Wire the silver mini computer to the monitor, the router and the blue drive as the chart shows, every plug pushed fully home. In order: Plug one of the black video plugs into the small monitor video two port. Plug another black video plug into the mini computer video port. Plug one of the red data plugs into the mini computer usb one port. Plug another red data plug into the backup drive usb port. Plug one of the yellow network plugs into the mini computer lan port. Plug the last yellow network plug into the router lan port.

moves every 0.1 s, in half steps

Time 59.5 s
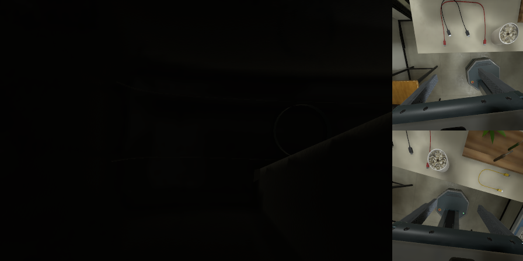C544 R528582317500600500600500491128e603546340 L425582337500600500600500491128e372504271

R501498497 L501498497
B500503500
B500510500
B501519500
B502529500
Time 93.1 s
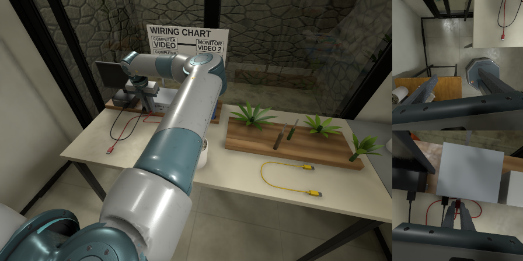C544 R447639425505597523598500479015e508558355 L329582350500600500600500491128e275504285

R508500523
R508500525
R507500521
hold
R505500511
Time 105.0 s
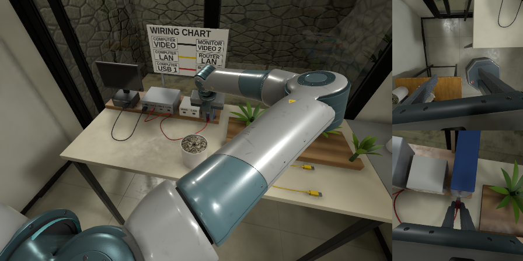C544 R515639409507594534598500478015e559553319 L329582350500600500600500491128e275504285

R503498512
R504498514
R505498515
R504498520
R506498524
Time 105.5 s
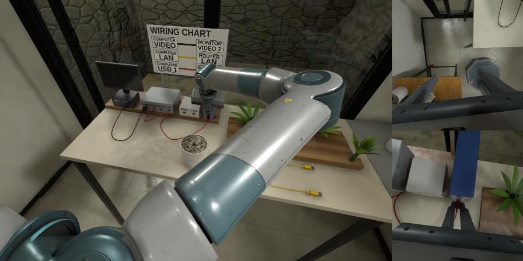C544 R516639411507594533598500478015e558553321 L329582350500600500600500491128e275504285

R506498524
hold
R503500512
R502500506
R501500502
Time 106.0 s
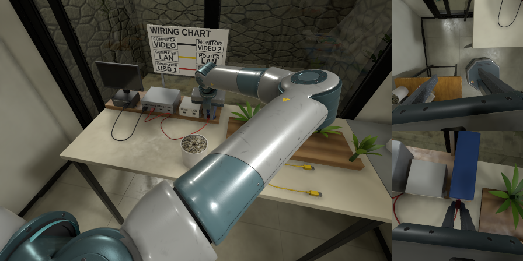C544 R516639412507594532598500478015e557554322 L329582350500600500600500491128e276504285

R501500497
R500500496
hold
R498500496
hold
hold
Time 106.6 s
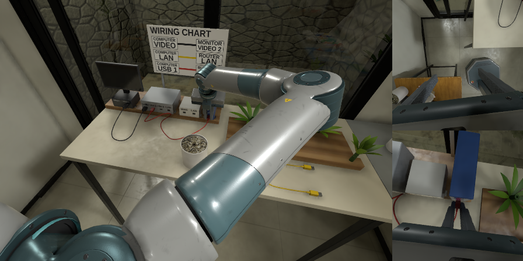C544 R516639412508594534598500478015e558554321 L329582350500600500600500491128e275504285

R499498498
R501498502498498501515
R501498502498498501511
hold
R500498500500500500500
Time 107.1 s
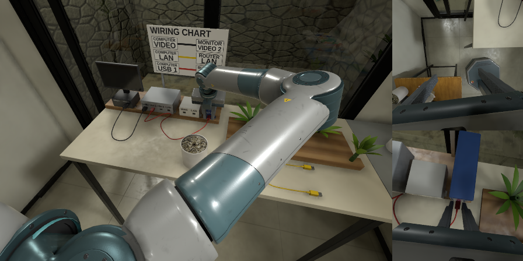C544 R516639412507594533598500479026e558554321 L329582350500600500600500491128e275504285

R501496497
R500480491
R500460480e505476487
R510440458500502500500
R524432435500508500500
R553438405498524501500
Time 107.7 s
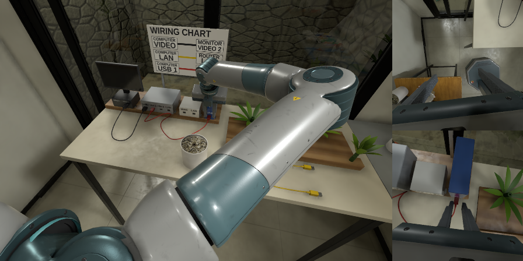C544 R518631407508594534597500478026e560550316 L329582350500600500600500491128e275504285

R577452382498542501504
R601470365496560502500
R615482357496570502500e561508389
R626492358494576502500
R634498366494580502500
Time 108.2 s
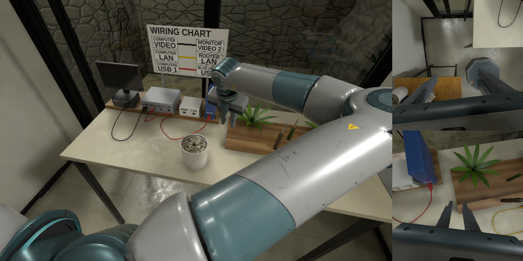C544 R536625382518594527582501443030e573550295 L329582350500600500600500491128e275504285

R642502375494580502500
R648504384494580502505
R653504390495580504500
R655502396495580504497
R658498412497580503500
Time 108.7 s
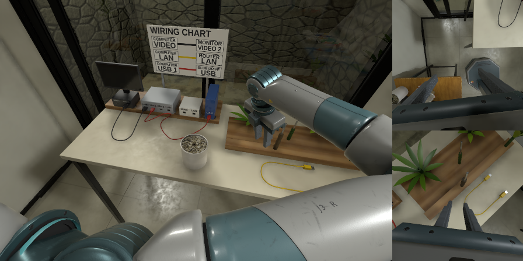C544 R566625359526596512541501409034e581559272 L329582350500600500600500491128e275504285

R657498434497578503500e509518450
R649500472498574501500
R638508506498568501500
R618522510498558501500
R596540495500546500500
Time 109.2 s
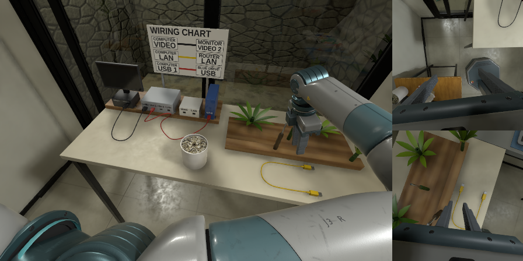C544 R594627353526597498493500400032e582560270 L329582350500600500600500491128e276504285

R573552482500532500500
R551558478501520497500
R532554484
R518548490
R507530497
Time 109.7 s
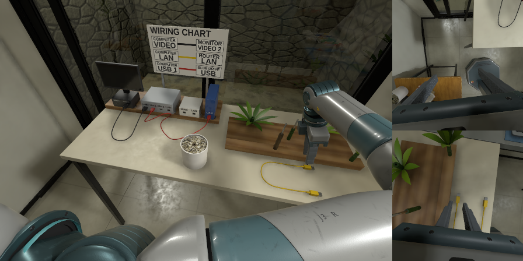C544 R605638351525597494478500402032e582563270 L329582350500600500600500491128e276504285

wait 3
R499498498
R499498498
hold
hold
R497496497
hold
hold
R497498499
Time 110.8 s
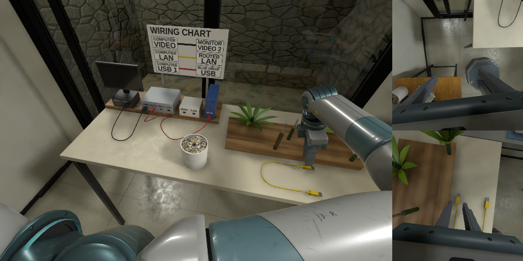C544 R605640351525597494478500402032e582563270 L329582350500600500600500491128e276504285

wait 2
R503514497
R507530497
R511542495
R511542495
R509536496
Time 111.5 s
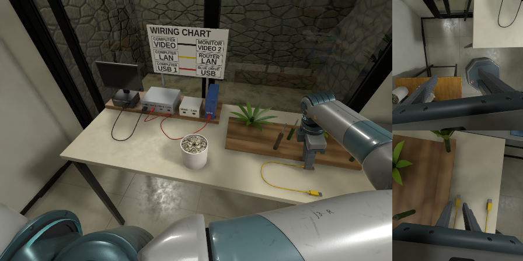C544 R606646350525597494478500403032e582565271 L329582350500600500600500491128e276504285

R507526495
R503516497
hold
hold
R499498498500500500468
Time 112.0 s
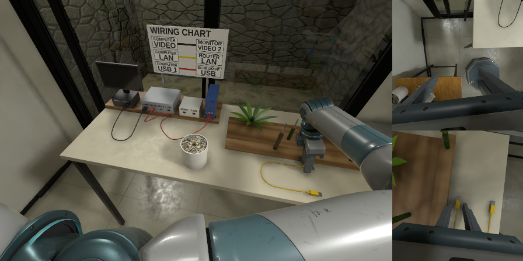C544 R607650350525597494478500402032e582566271 L329582350500600500600500491128e276504285

hold
R499498498
hold
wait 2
R497478499
R493458499
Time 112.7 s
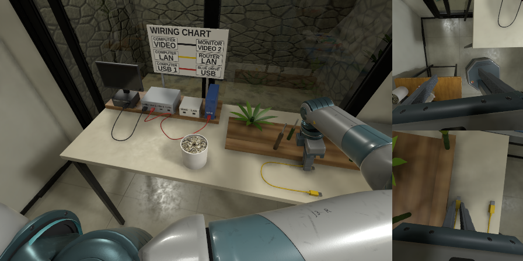C544 R607649350525597494478500402013e582565271 L329582350500600500600500491128e276504285

R477434497500498500500
R452420495500494500500
R415422491500486500500
R385430491500474500500
R359446502498462501500
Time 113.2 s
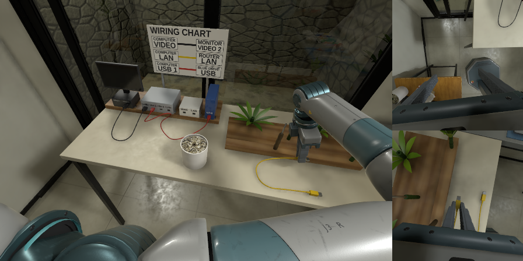C544 R594635349526596497487501401013e582564267 L329582350500600500600500491128e276504285

R346458521498454501500e494476527
R342474547499448503500e489466555
R341484566499446503500e481454578
R344494578499444503500
R346496586499444503500
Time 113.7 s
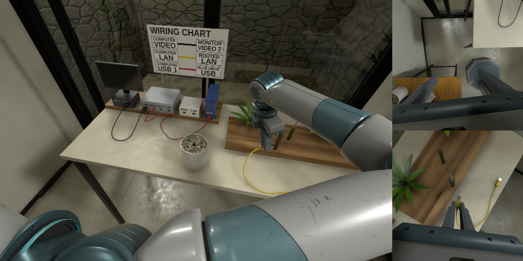C544 R563630360526596506523500403013e580558277 L329582350500600500600500491128e276504285

R345496589501444502500
R343496590501444502500
R342498588501444502500e446464617
R342498584501444502500e438468618
R343496581501444502500e432470614
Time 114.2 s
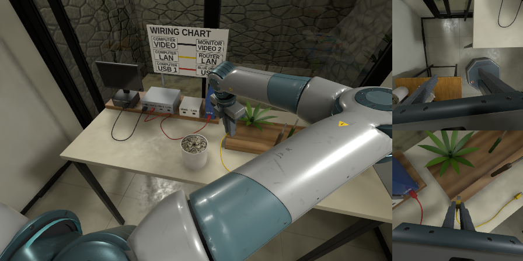C544 R532630379522597515558499418013e571551300 L329582350500600500600500491128e276504285

R342496579501444502500e427476612
R342496579501444502500e420482611
R342496579501446502500e415484606
R342496577501446502500e411488602
R343494575503446501500e407492597
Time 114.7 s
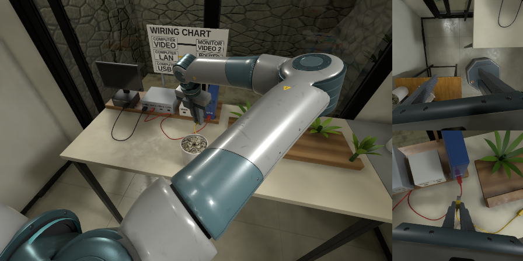C544 R501630395514597521584499446013e555546322 L329582350500600500600500491128e276504285

R346492573503446501500e403496592
R354494570503448501500e405500583
R367496566501456502500
R381500562501466502500
R404512559501478502500
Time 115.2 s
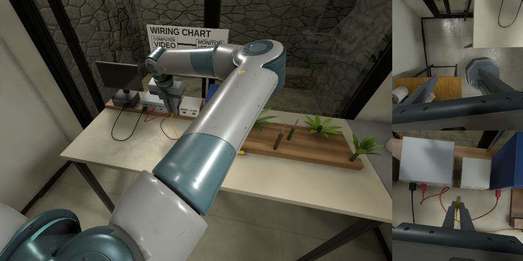C544 R474629409507597524597500474013e536546339 L329582350500600500600500491128e276504285

R425522554503486501500
R454536544
R475544533
R491544519
R498538510
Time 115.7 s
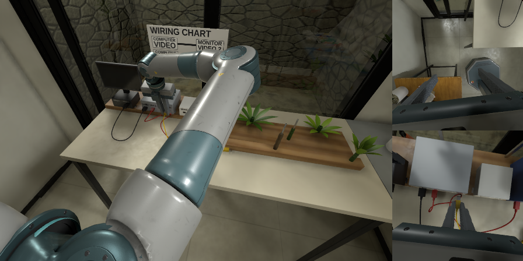C544 R465637417505597525598500479013e526551347 L329582350500600500600500491128e275504285

R502524504
hold
hold
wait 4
R503498497
hold
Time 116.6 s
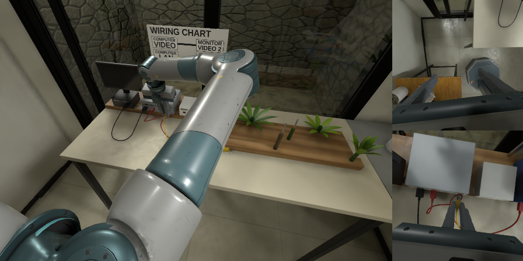C544 R466639418505597525598500479013e525553347 L329582350500600500600500491128e275504285

R504498498
hold
hold
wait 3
R501498502
R501496506
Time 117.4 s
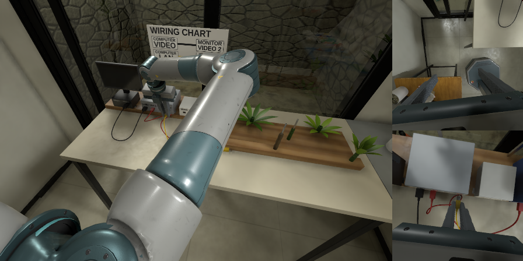C544 R466639418505597525598500479013e526553347 L329582350500600500600500491128e275504285

R502496510
R503498512
R504498514
R505498515
R505496517
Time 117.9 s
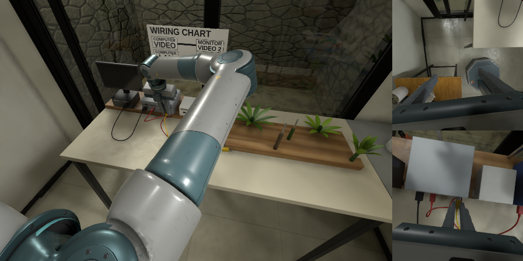C544 R466639420505597525598500479013e524554348 L329582350500600500600500491128e275504285

R506496519
R506496519
R507496521
R508496518
hold
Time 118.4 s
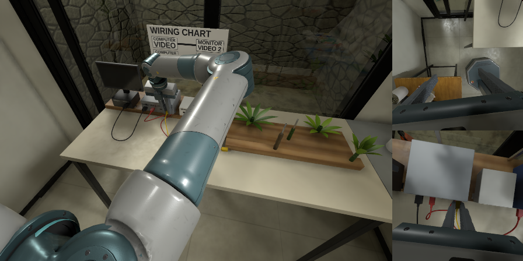C544 R467639422505597523598500479013e523555349 L329582350500600500600500491128e275504285

R505496507
R503496503
R501498497
R499498494
hold
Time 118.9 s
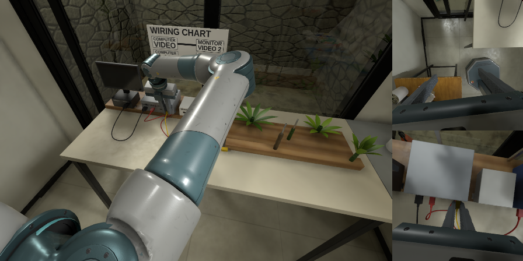C544 R467639422505597525598500479013e524554348 L329582351500600500600500491128e276504285

hold
hold
R501496497
R502496499500500500514
R502496499500500500510
hold
